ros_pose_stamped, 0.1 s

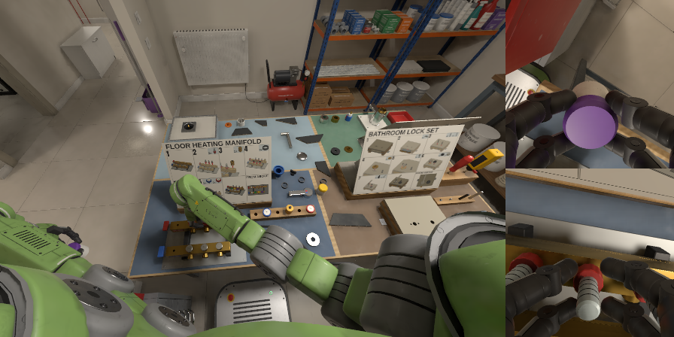R 395 160 102, 1 0 -100, 19 -98 1, 17, tips 18 -17 146, 18 16 146, -18 17 147, -18 -16 147. L 300 558 201, 0 0 -100, 86 51 0, 21, tips 18 19 145, 18 -18 145, -18 -17 145, -18 18 145. Base. Head -6 54. Camera 105 -4 844, 58 -6 -81, -10 -100 0
right_pose: {position: {x: 0.3953, y: 0.1603, z: 0.1022}, orientation: {x: 0.996, y: 0.093, z: 0.003, w: 0.002}}
right_gripper: {position: 0.0169}
right_thumb: {thumb_x: 0.0183, thumb_y: -0.0165, thumb_z: 0.1464}
right_index: {index_x: 0.0184, index_y: 0.0164, index_z: 0.1464}
right_middle: {middle_x: -0.0184, middle_y: 0.0169, middle_z: 0.1467}
right_ring: {ring_x: -0.0184, ring_y: -0.0163, ring_z: 0.1467}
left_pose: {position: {x: 0.3004, y: 0.5579, z: 0.2005}, orientation: {x: -0.493, y: -0.870, z: 0.002, w: 0.001}}
left_gripper: {position: 0.0215}
left_thumb: {thumb_x: 0.0184, thumb_y: 0.0192, thumb_z: 0.1455}
left_index: {index_x: 0.0184, index_y: -0.0183, index_z: 0.1451}
left_middle: {middle_x: -0.0184, middle_y: -0.0171, middle_z: 0.1450}
left_ring: {ring_x: -0.0184, ring_y: 0.0179, ring_z: 0.1452}
base: {forward: 0.0000, left: 0.0000, turn_left: 0.000}
head: {pan: -0.100, tilt: 0.950}

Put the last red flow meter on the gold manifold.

right_pose: {position: {x: 0.3953, y: 0.1607, z: 0.1026}, orientation: {x: 0.936, y: 0.351, z: 0.003, w: 0.002}}
right_gripper: {position: 0.0173}
right_thumb: {thumb_x: 0.0183, thumb_y: -0.0166, thumb_z: 0.1463}
right_index: {index_x: 0.0184, index_y: 0.0166, index_z: 0.1470}
right_middle: {middle_x: -0.0184, middle_y: 0.0174, middle_z: 0.1470}
right_ring: {ring_x: -0.0184, ring_y: -0.0164, ring_z: 0.1465}
left_pose: {position: {x: 0.3003, y: 0.5579, z: 0.2008}, orientation: {x: -0.493, y: -0.870, z: 0.001, w: 0.000}}
left_gripper: {position: 0.0066}
left_thumb: {thumb_x: 0.0169, thumb_y: 0.0028, thumb_z: 0.1386}
left_index: {index_x: 0.0274, index_y: 0.0067, index_z: 0.1331}
left_middle: {middle_x: -0.0094, middle_y: 0.0059, middle_z: 0.1340}
left_ring: {ring_x: -0.0094, ring_y: -0.0071, ring_z: 0.1332}
base: {forward: 0.0000, left: -0.0001, turn_left: 0.000}
